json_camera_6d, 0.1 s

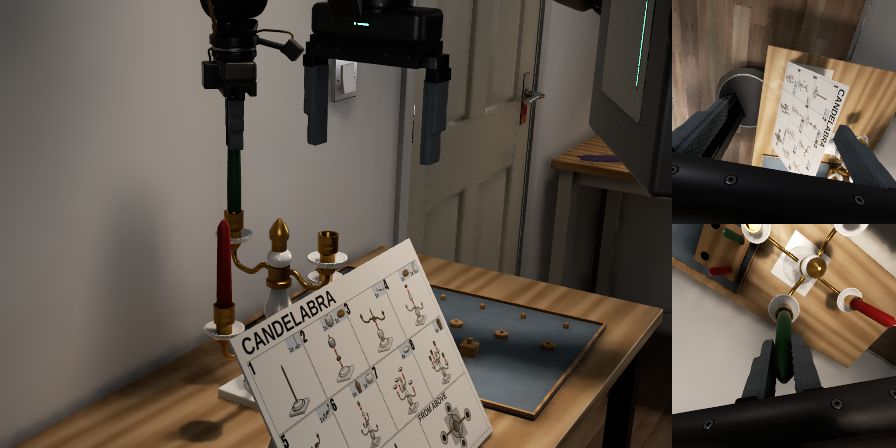R -148 -123 1419, -3 95 31, 24 31 -92, 17. L 33 -77 891, -3 95 30, -83 -19 52, 110. Camera 1507, 3 -95 -31
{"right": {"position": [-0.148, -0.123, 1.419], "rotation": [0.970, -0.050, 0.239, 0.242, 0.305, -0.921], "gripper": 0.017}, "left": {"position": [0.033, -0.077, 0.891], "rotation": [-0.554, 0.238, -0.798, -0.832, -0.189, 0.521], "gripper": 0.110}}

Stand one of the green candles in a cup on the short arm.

{"right": {"position": [-0.149, -0.115, 1.422], "rotation": [0.970, -0.048, 0.238, 0.242, 0.306, -0.921], "gripper": 0.009}, "left": {"position": [0.033, -0.077, 0.891], "rotation": [-0.554, 0.238, -0.798, -0.832, -0.189, 0.521], "gripper": 0.110}}
